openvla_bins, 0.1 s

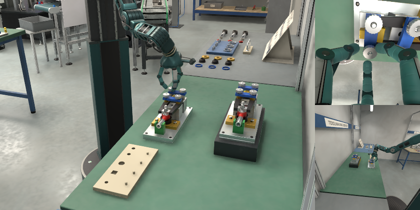R 61 -83 1494, 1 91 42, -72 30 -63, 34, tips 0 -26 153, 22 13 153, -22 12 152. Base. Camera 699, -2 -90 -43

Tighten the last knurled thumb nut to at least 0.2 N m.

127 129 128 126 90 111 58 128 128 128 128 128 128 128 128 128 128 128 128
